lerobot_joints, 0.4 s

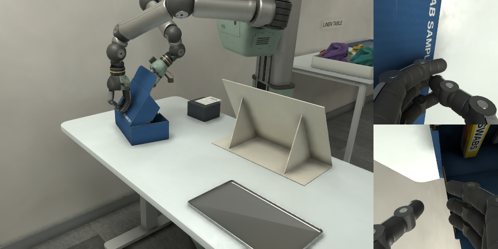R joints 94 31 -122 135 -72 -69 103, 496 -140 918, 76 7 -64, -4 100 6, 27, tips 0 -23 145, 23 21 147, 0 21 147, -23 23 147. L joints 99 -4 -128 61 -59 26 -12, 621 12 869, -1 0 -100, 99 16 -1, 0, tips 0 1 142, 23 3 143, 0 -10 149, -23 1 144. Torso joints 744. Base. Camera 822 1363 1361, -32 -87 -38, -94 34 2
{"right_j1.pos": 93.9, "right_j2.pos": 31.2, "right_j3.pos": -122.3, "right_j4.pos": 134.9, "right_j5.pos": -72.3, "right_j6.pos": -68.5, "right_j7.pos": 103.1, "right_grip.pos": 21, "right_thumb_x.pos": 0.0, "right_thumb_y.pos": -23.4, "right_thumb_z.pos": 144.9, "right_index_x.pos": 23.0, "right_index_y.pos": 20.9, "right_index_z.pos": 146.6, "right_middle_x.pos": 0.0, "right_middle_y.pos": 20.9, "right_middle_z.pos": 146.6, "right_ring_x.pos": -23.0, "right_ring_y.pos": 22.9, "right_ring_z.pos": 147.4, "left_j1.pos": 98.9, "left_j2.pos": -3.5, "left_j3.pos": -128.5, "left_j4.pos": 61.0, "left_j5.pos": -58.5, "left_j6.pos": 25.9, "left_j7.pos": -12.0, "left_grip.pos": 0, "left_thumb_x.pos": 0.0, "left_thumb_y.pos": 1.1, "left_thumb_z.pos": 142.4, "left_index_x.pos": 23.0, "left_index_y.pos": 2.7, "left_index_z.pos": 143.2, "left_middle_x.pos": 0.0, "left_middle_y.pos": -10.0, "left_middle_z.pos": 148.9, "left_ring_x.pos": -23.0, "left_ring_y.pos": 0.7, "left_ring_z.pos": 144.1, "t1.pos": 743.8, "forward.pos": 0.0, "left.pos": 0.0, "turn_left.pos": 0.0}

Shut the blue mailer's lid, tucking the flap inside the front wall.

{"right_j1.pos": 101.3, "right_j2.pos": 38.7, "right_j3.pos": -127.1, "right_j4.pos": 137.2, "right_j5.pos": -60.1, "right_j6.pos": -62.7, "right_j7.pos": 88.5, "right_grip.pos": 21, "right_thumb_x.pos": 0.0, "right_thumb_y.pos": -23.1, "right_thumb_z.pos": 144.6, "right_index_x.pos": 23.0, "right_index_y.pos": 21.1, "right_index_z.pos": 146.1, "right_middle_x.pos": 0.0, "right_middle_y.pos": 21.1, "right_middle_z.pos": 146.6, "right_ring_x.pos": -23.0, "right_ring_y.pos": 20.7, "right_ring_z.pos": 147.0, "left_j1.pos": 98.9, "left_j2.pos": -3.4, "left_j3.pos": -128.4, "left_j4.pos": 61.3, "left_j5.pos": -58.5, "left_j6.pos": 25.7, "left_j7.pos": -11.9, "left_grip.pos": 0, "left_thumb_x.pos": 0.0, "left_thumb_y.pos": -3.6, "left_thumb_z.pos": 140.5, "left_index_x.pos": 23.0, "left_index_y.pos": 0.6, "left_index_z.pos": 144.5, "left_middle_x.pos": 0.0, "left_middle_y.pos": 1.7, "left_middle_z.pos": 144.1, "left_ring_x.pos": -23.0, "left_ring_y.pos": -1.4, "left_ring_z.pos": 144.6, "t1.pos": 743.8, "forward.pos": 0.0, "left.pos": 0.0, "turn_left.pos": 0.0}
